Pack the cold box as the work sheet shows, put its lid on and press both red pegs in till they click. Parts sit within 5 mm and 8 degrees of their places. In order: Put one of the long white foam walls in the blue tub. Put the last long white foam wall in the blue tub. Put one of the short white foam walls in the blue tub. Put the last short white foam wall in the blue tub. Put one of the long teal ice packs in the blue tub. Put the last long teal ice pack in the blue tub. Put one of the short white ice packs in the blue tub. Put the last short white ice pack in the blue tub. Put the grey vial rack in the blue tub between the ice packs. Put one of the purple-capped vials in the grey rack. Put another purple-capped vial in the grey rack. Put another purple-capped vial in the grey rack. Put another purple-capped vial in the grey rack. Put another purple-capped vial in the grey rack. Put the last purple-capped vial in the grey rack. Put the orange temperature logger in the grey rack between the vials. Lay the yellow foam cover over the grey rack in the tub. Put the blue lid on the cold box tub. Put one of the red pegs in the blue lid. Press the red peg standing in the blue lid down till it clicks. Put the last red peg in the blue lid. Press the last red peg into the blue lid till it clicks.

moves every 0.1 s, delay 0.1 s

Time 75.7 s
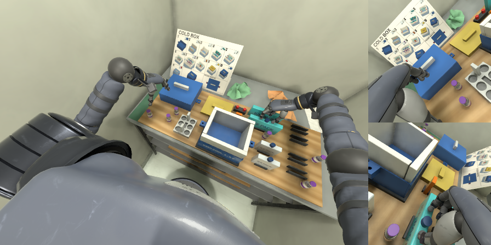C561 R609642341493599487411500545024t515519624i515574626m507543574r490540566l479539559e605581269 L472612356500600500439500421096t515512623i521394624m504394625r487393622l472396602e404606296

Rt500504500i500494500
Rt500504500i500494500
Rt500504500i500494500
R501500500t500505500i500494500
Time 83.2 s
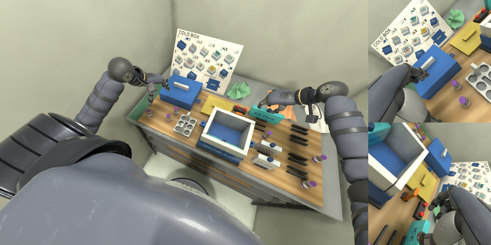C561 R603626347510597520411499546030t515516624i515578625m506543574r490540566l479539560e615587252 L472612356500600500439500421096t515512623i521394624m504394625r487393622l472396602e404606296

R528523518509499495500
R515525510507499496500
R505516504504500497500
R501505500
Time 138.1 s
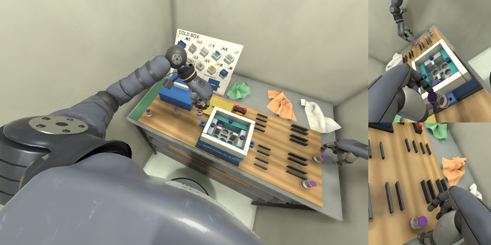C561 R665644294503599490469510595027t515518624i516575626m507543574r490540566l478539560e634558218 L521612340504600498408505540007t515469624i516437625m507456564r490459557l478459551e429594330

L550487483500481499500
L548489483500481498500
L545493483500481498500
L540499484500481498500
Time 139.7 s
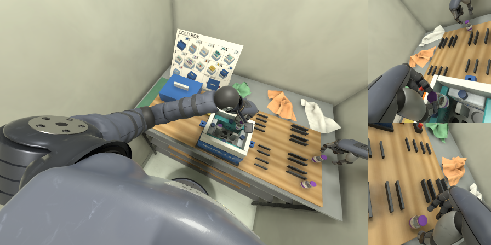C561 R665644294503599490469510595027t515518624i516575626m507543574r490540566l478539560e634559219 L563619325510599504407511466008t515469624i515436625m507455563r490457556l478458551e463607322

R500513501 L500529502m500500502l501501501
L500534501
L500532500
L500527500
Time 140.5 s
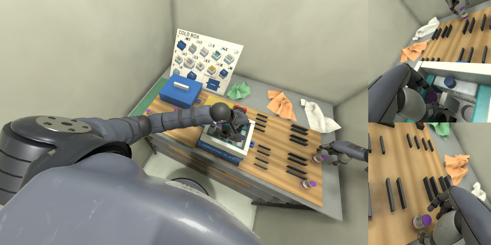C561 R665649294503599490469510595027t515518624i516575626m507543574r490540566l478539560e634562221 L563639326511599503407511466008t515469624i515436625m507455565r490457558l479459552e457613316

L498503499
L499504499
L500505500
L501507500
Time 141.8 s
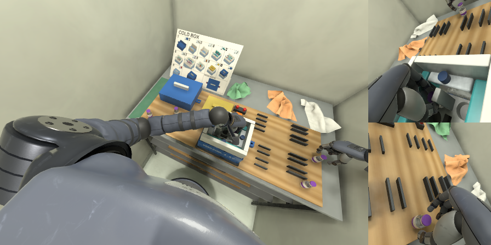C561 R665650295503599490469510595023t515520624i515573626m507543574r490540566l478539560e634562221 L563644325511599503407511466009t515469624i515436625m507455565r490457558l479459552e457614314

R499501501t500505500i500493500 L500499500t500502500i500498500
R499500500t500504500i500493500 Lt500503500i500497500
Rt500504500i500493500 Li500497500
Rt500504500i501493500 Lt500502500i500497500
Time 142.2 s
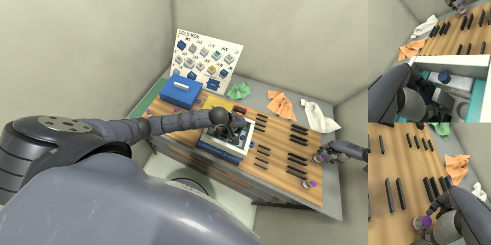C561 R665650295503599490469510595012t515527624i515564626m507543574r490540566l478539560e634562222 L563644325511599503407511466013t515472624i516435625m507455565r490457558l479459552e457614314

Rt500505500i501493500 Li500497500
Rt500502500i501496499
Rt500508498i501491497m500500498r500501499l501500499 Li499496500
R499498500t501513496i502487495m500500497r500500497l501500497 L500497500
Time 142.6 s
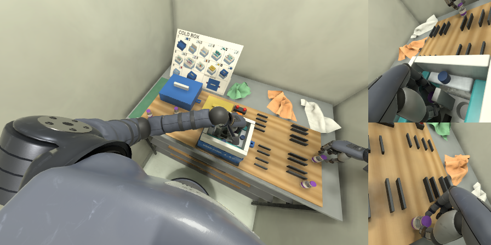C561 R665650295503599490469510595010t515527625i516561626m507543574r490540566l478539560e634562222 L563644325511599503407511466014t515473624i516434625m507455565r490457558l479459552e457614314

R496486501499499500500t501516495i502486495m500500497 L498484500i499496501
R491473502t502517495i503485495m500500497r500500497l501500497 L496469500i499496501
R476467505499499500500m500500497r500500497l501501497e504477485 L493457500t500501500i500501500m500501503r500500502l500500502
R461469506499499499500t502515496i502484495m500500497r500500497e503476482 L489453503499501502500m500501505
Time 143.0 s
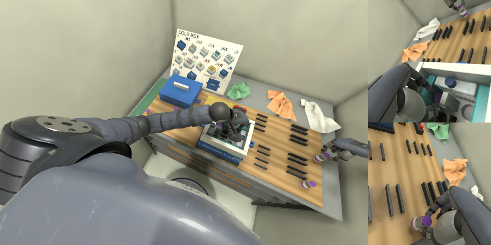C561 R662642295503599489468511594008t515529624i516560626m507543570r490540562l479539556e634558219 L562635325511599503407511466016t515473624i515430626m507455565r490457558l479459552e456613316

R453474507499499499500m500500497r500500497l500500498e502482485 L474467513499502503500m500500506r500503504l500502505
R450480508499498500500m500500497r500500497l500500498e501486491 L460486524499503503500m500500505r500501503
R448483510e501488498 L453498528498503503500m500501503r499500503l500501504
R447485512499499500500t503515496m500500497r500501498l500501498 L452501528498502504500m500500502r500499503
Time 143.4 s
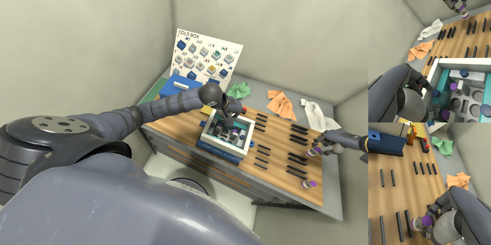C560 R641631299505599488466513593008t515529624i515560626m507544567r490540559l479540553e635549213 L549623332508600502405508469015t515474624i515431625m507456572r490459562l478461557e450607324

R447486511498499500500 L453503526499502504500m500500502r500500502l501500502
R449486509498499500500 L453503526500503503500r500500502
R449485508499499500500m500501498r499501499l500501499 L453503526499503503500r500501501
R448485509499499500500 L452502527499502504500r500501501
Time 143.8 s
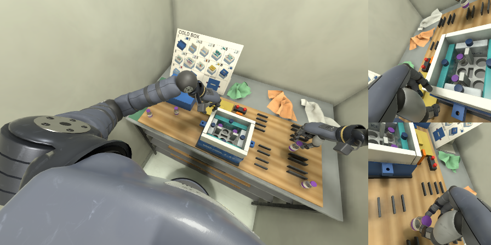C561 R615624304506599486465515592008t515529624i515560626m507544564r490541557l479541552e635545216 L525624345502600500404502473015t515474624i515432625m507457574r490459565l479461560e426599326

R447485510499499500500e499491522 L452502528499502504500r500501501
R447485509499498500500r500502499e497489528 L452504528499503503500
R447485509499498500500 L452508527499503503500
R447485508498499500500 L454513525499502504500
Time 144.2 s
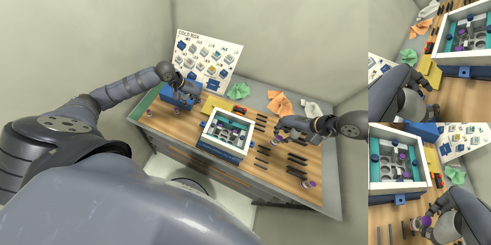C561 R595619308507599485463517591009t515529624i515560626m507545563r490542556l478541551e635542224 L507626356498600499403498476015t515474624i515432625m507457574r490460566l479461560e414592324

R447485508 L460524522499503504500
R447487508499499500500e489489539 L468535519500503504500
R447493509499498500500 L481537512500502504500
R450500509499498499500 L491531506500502503500
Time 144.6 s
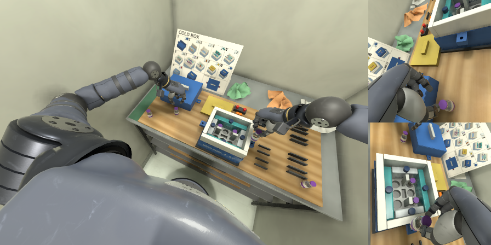C561 R572613311508598483461519590009t515529624i515560626m507545563r490543556l478541551e632538240 L491637365492600498402492480015t515474624i515432625m507457574r490460566l479461560e405587321

R463511507 L498518502
R479518504499499500500
R491513500
R498505499
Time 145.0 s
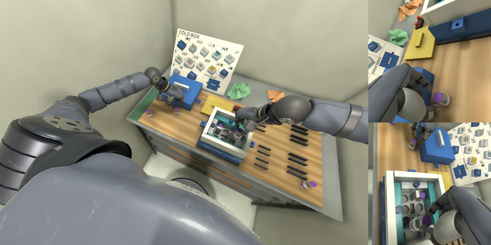C561 R558618314509598481459521589009t515529624i515560626m507545563r490543556l478541551e626540255 L490644366490600498402490482015t515474624i515432625m507457574r490460566l479461560e406589320

hold
L499500500
hold
hold
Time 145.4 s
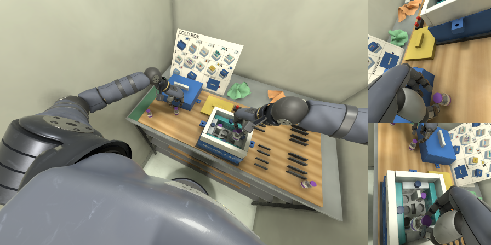C561 R557618314509598482460520589009t515529624i515560626m507545563r490543556l478541551e625541256 L489644366490599498402490482015t515474624i515432625m507457574r490460566l479461560e406589320

R500503500502500501500 L500502500t500508500i500492500
R500507500504500501500 L500505499
R500514500504500501500 L500507499t500507500i500494500
R500520500503500501500 L500508500
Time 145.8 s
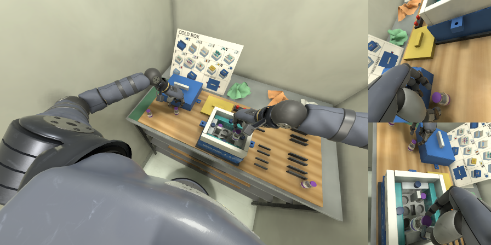C561 R557620314508599485459517590009t515529624i515560626m507545563r490543556l478541551e626542255 L489645366490599498402490482025t515481624i515425625m507457574r490460566l479461560e406589320

R500527500502500501500e499516501 L501508500
R500530501e497517504 L501507499
R500528501e496517505 L501505499
R499523500 L500504499
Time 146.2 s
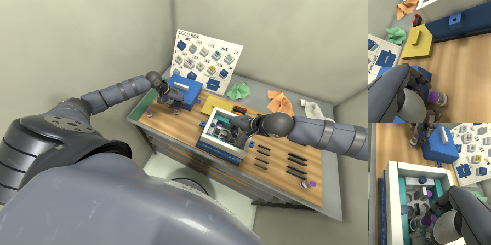C561 R557633315507599487459515590009t516529624i515560626m507545563r490543556l478541551e625550256 L489649366490599498402490482027t515482624i515424625m507457574r490460566l479461560e406591319

R500515500 L500502499
R500509500
R500506501 L500500500
R499504501
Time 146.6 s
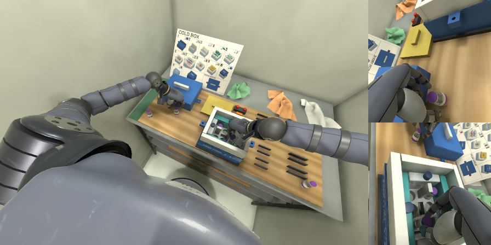C561 R557639315507599488459514590009t516529624i515560626m507545563r490543556l478541551e624555257 L489649366490599498402490482027t515482624i515424625m507457574r490460566l479461560e406591319

R499504501
R499504500
R500506499
R500507499
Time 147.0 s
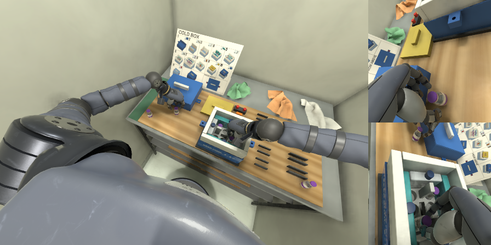C561 R557641315507599488459514590009t515529624i515560626m507545563r490543556l478541551e624556257 L489649366490599498402490482027t515482624i515424625m507457574r490460566l479461560e407591319

R500507499
R500507499
hold
hold
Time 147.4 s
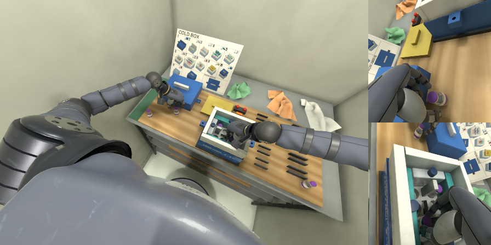C561 R557644315507599487459514590009t515529624i515560626m507545563r490543556l478541551e624558257 L489649366490599498402490482027t515482624i515424625m507457574r490460566l479461560e406591319

hold
Rt501508498i501492497 L500501500t500494500i500505500
R501499499t499500500i500499500
R501499500t500498500i500501500 L501501500i500505500
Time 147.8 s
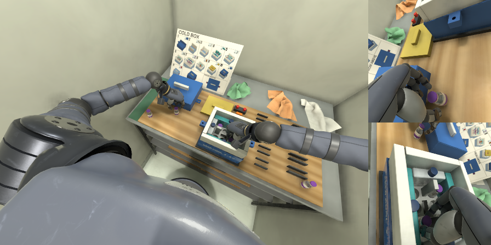C561 R557644315507599488459514590010t515528624i515561626m507545563r490543556l478541551e624558257 L489650366490599498402490482021t515478624i515428625m507457574r490460566l479461560e407591319

Rt500497500i500502500 Lt500495500i500505500
R500499500t501497500i500503500 Lt500496500i500505500
Rt500496500i499508499m500500502r500499502l500499502 Lt500496500i500505500
Rt500498500i499506499m500497504r500500504l501497503 Lt500496500i500505500
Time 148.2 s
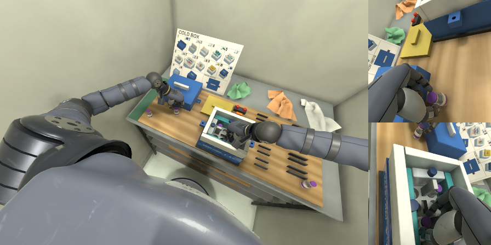C561 R557643315507599488459514590016t515524625i515565626m507545563r490543556l478541551e624558257 L490650366490599498402490482014t515473624i515433625m507457574r490460566l479461560e407591319

Rt500501500m499499507r500499503l500498505 Lt500495500i500505500
Rm499500504r500498506 Lt500495500i500505500
Rt500502500m500500503l500500502 L499500500t500499500i500502500
Rm500500502r500500503l501500502 Lt501495498i501507498m500500499r500500499l500500499
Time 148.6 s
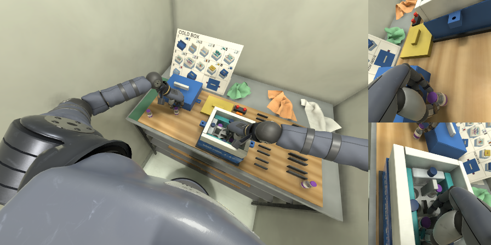C561 R557643315507599488459514590017t516525625i515569625m506543569r490541562l478539556e624558257 L490650366490599498402490482009t515471625i515436626m507457574r490460566l479461560e407591319

Ri500499500m500500502r500500502 Lt501489496i502512496m500500497r500500497l500500497
R500498500m500500502r500500502l501500502 L500498500t501485495i502514495l501500497
R499485501m500500502l500500502 L501486500m500500497r500500497
R499470502m500500502r500500501 L503473499500500501500i502513496m500500497r500500497l501499497
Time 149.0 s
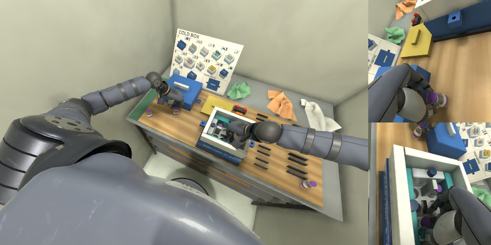C561 R557642315507599487459514590016t515525625i515569625m506542571r490541565l479539558e624558256 L489649366490599498402490482007t515470624i515438625m507457572r490460563l479461557e407591319

R498458502500501499500m500500502e503472500 L507462495m500500497
R500454500501501499500e504468497 L512456491499499502500m500500497r500500497l500500498
R514466491503502497500m500501502 L520457484499499502500t502486496m500500497r500499497l500500498
R530482481504503496500 L528463477500500502500
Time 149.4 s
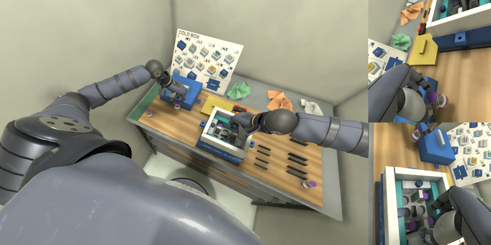C561 R560624314509599490461513591016t515525625i515569625m507542573r490541566l478539559e627545253 L495630362488599498403488481007t514469624i515438625m507456567r490460559l479460554e408587323

R541496474504503496500 L533471473500500502500i502514495m500500497r500499498l500499498
R545505472503503496500 L536477470500500502500
R545510471503503497500e515503446 L537482469499500502500
R544512472503502497500e511503445 L536485469m500499498r499499499l500499499
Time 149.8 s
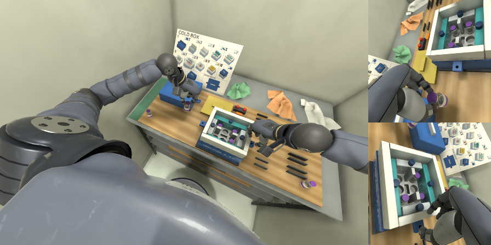C561 R578625303514599495466509594016t515525625i515569625m507543574r490541566l478539559e634546231 L510620349485599498403485481007t514469624i515438625m507456565r490459557l479460552e419590329

R544513473503503496500e506503446 L536486469500499501500
R543513473503503496500 L537487468500499502500
R543512473503503496500 L539488468r500499499
R543512472503503496500 L540490468500500501500
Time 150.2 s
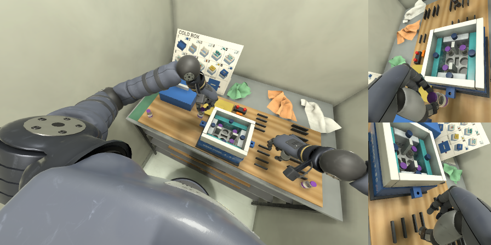C561 R595629292519598499470507595016t515525625i515569625m507543574r490541566l478539559e636547212 L524614337483598497404483480008t514469624i515438625m507455563r490458557l478459551e433593333

R542511473503503496500 L540496468500500502500
R542511474503503496500 L537503470
R544512473503503496500 L526513478500500501500
R544513473503503495500 L513519488
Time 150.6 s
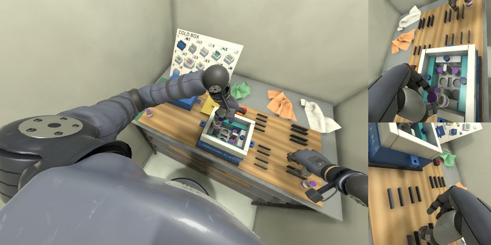C561 R614634280525597503475504597016t515525625i515569625m507543574r490541566l478539559e631549191 L540614324481598497404480480008t514469624i515438625m507455563r490458556l478459551e454595334

R543514473503503495500 L504513495499500500500
R540515474503503496500 L500504499499500500500
R532516479502503497500
R523515486502503497500
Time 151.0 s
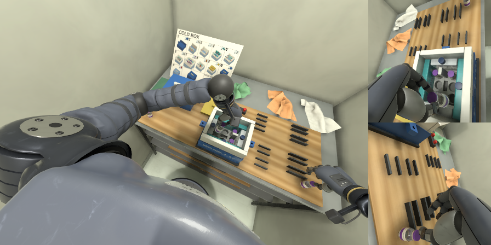C561 R633641269531595506480501598016t515525625i515569625m507543574r490541566l478539559e626549178 L542618322480598497404479480008t514469624i515438625m507455563r490458556l478459551e457598332

R512509493 Lt503486497
R503503498
hold
L499500500
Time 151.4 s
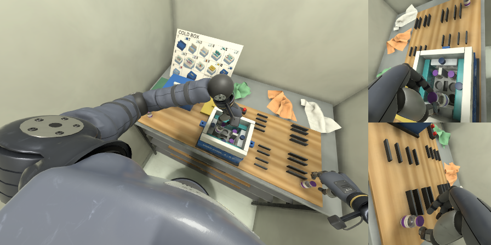C561 R637644266533594506481500598016t515525625i515569625m507543574r490541566l478539559e626549177 L542618322480598497404479480008t515470625i515438625m507455563r490458556l478459551e457598332

hold
hold
R500502500t499492500i500507500 L501510500501500499500
R501504500 L501521501502500498500
R501506500t500494500 L500529501
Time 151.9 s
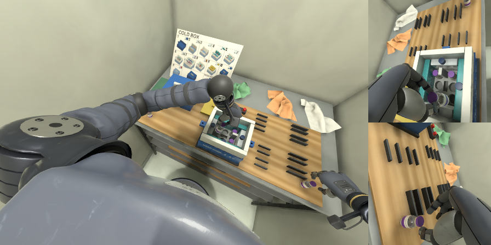C561 R637645266533594506481500598021t515522625i515572625m507543574r490541566l478539559e626549178 L543622322481598497404481480008t515470625i515438625m507455563r490458556l478459551e455599331

R501508500 L500534500
R500508500 L500532501
R500507500 L500526501
R500506499 L499517500
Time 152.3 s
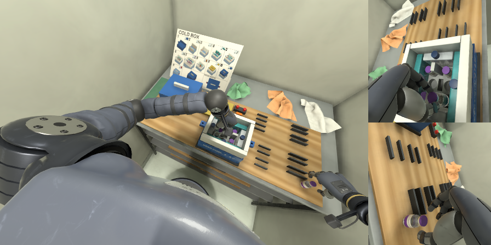C561 R637648266533594506481500598027t515518625i515575625m507543574r490541566l478539559e627549180 L543634322481598498404481480008t515470625i515438625m507455563r490458556l478459551e452603327

R500504499 L499510500
L500506500
L501504500
R500500500 L502503500
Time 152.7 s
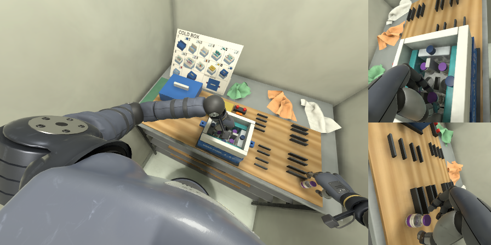C561 R638650266533594506482500598027t515518625i515576625m507543574r490541566l478539559e628550181 L543639322481598498404481479008t515470625i515438625m507455563r490458556l478459551e451605326

L502504500
L500505500
L499507500
L499507500
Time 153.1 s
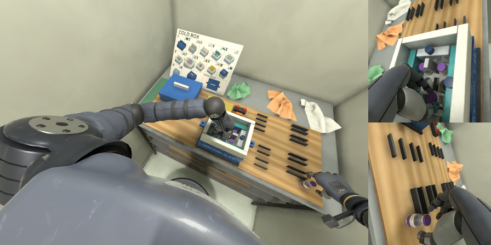C561 R638650266533594506482500598027t515518625i515576625m507543574r490541566l478539559e628550181 L543642322481598498404481480008t515470625i515438625m507455563r490458556l478459551e451605325

L499506499
L500504499
hold
hold
